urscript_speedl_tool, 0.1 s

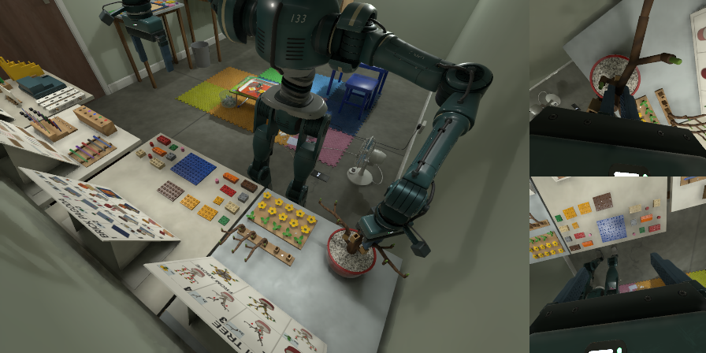R -332 324 741, 0 100 0, -83 0 56, 110. L 284 594 278, 0 100 0, -97 0 -23, 11. Base. Camera 779, 0 76 65, 100 -1 0

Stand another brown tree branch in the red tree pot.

speedl(in_tool([0.000, 0.000, 0.000, 0.00, 0.00, 0.00]), a=5) # right
rq_move(0) # right
speedl(in_tool([-0.005, 0.008, 0.052, 0.00, 0.00, 0.00]), a=5) # left
rq_move(240) # left
set_base([0.000, 0.000, 0.00])
